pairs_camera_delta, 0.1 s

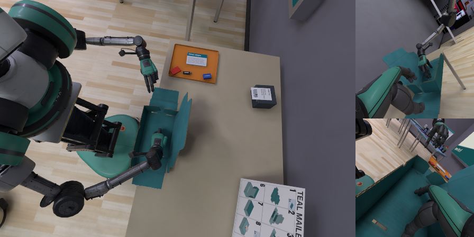R -111 130 969, -3 28 96, 9 -96 28, 96, tips 15 -17 120, 24 104 125, 6 106 125, -10 40 66, -21 39 60. L -152 -170 949, 9 76 64, -34 -59 74, 63, tips 15 -8 125, 23 -86 125, 6 -86 125, -10 -40 66, -21 -39 60. Base. Camera 1756, 5 -33 -94

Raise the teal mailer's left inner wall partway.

R: position x=-5 y=+8 z=+11 rotation rx=-2.5 ry=-1.4 rz=+0.1 thumb thumb_x=+1 thumb_y=+1 thumb_z=+1 index index_x=+0 index_y=+2 index_z=-1 middle middle_x=+1 middle_y=-6 middle_z=+3 ring ring_x=+0 ring_y=+0 ring_z=+0 little little_x=+1 little_y=+0 little_z=+0 | L: position x=-2 y=-5 z=+2 rotation rx=+2.0 ry=+2.6 rz=+0.7 grip=-1 thumb thumb_x=+0 thumb_y=+0 thumb_z=+0 index index_x=+0 index_y=+0 index_z=+0 middle middle_x=-1 middle_y=+0 middle_z=+0 ring ring_x=+0 ring_y=+0 ring_z=+0 little little_x=+0 little_y=+0 little_z=+0 | base forward=+0 left=+0 turn_left=+0.0
